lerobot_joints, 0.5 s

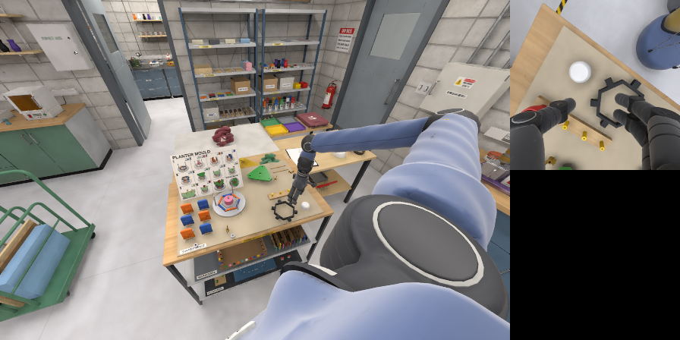R joints 91 92 -117 110 -65 -9 8, 452 -697 969, 0 1 -100, -13 99 1, 66, tips 0 -45 177, 15 43 178, -15 44 178. Torso joints 928. Base. Camera 117 -68 1753, 57 -50 -65, -66 -75 0
{"j1.pos": 90.7, "j2.pos": 92.4, "j3.pos": -117.3, "j4.pos": 109.6, "j5.pos": -64.5, "j6.pos": -8.5, "j7.pos": 7.6, "grip.pos": 43, "thumb_x.pos": 0.0, "thumb_y.pos": -44.6, "thumb_z.pos": 176.7, "index_x.pos": 15.2, "index_y.pos": 43.2, "index_z.pos": 178.3, "middle_x.pos": -15.2, "middle_y.pos": 43.6, "middle_z.pos": 178.4, "t1.pos": 928.2, "forward.pos": 0.0, "left.pos": 0.0, "turn_left.pos": 0.0}

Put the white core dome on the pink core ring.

{"j1.pos": 93.8, "j2.pos": 95.8, "j3.pos": -124.9, "j4.pos": 106.3, "j5.pos": -59.9, "j6.pos": -8.7, "j7.pos": 0.7, "grip.pos": 43, "thumb_x.pos": 0.0, "thumb_y.pos": -44.7, "thumb_z.pos": 176.6, "index_x.pos": 15.2, "index_y.pos": 43.6, "index_z.pos": 178.4, "middle_x.pos": -15.2, "middle_y.pos": 43.9, "middle_z.pos": 178.4, "t1.pos": 930.4, "forward.pos": 0.0, "left.pos": -0.3, "turn_left.pos": 0.0}
